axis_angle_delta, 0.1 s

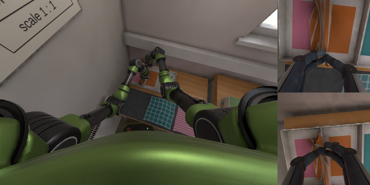R 741 -146 108, 18 -7 -98, -37 -93 0, 0, tips 0 -6 143, 12 9 146, -12 9 146. L 585 -86 108, 17 -7 -98, -37 -93 0, 0, tips 0 6 143, 12 -5 144, -12 -5 144. Base. Head -3 66. Camera 95 -4 877, 40 -2 -91, -5 -100 0

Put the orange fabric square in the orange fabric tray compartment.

right position: -0.8 -1.6 -0.9; rotation: -0.49 0.76 -0.43 0.1; thumb: 0.0 0.7 -0.3; index: 0.0 -0.8 -0.3; middle: 0.0 -0.8 -0.3
left position: -0.7 -1.5 -0.9; rotation: -0.96 -0.22 -0.15 0.1; thumb: 0.0 -0.5 -0.2; index: 0.0 0.4 -0.2; middle: 0.0 0.5 -0.2
base: 0.0 0.0 0.0
head: -0.1 -0.1
